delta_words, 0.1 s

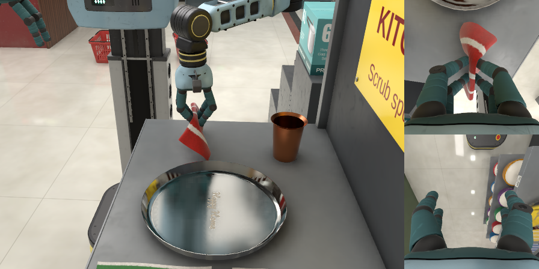R -421 248 870, 0 100 0, 100 0 -6, 112, tips 19 -66 131, 19 66 131, -19 66 131, -19 -66 131. L -15 423 819, 3 100 1, -99 3 -10, 0, tips 19 4 131, 19 -10 131, -19 -9 132, -19 7 132. Camera 507, 0 50 87, 100 0 0

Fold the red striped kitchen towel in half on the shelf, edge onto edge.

R right 0i500500500r500500500 L left 3 up 2 near 1 tipaway 9 cw 1 tipright 3t500467475i500545460m500545458r500455457
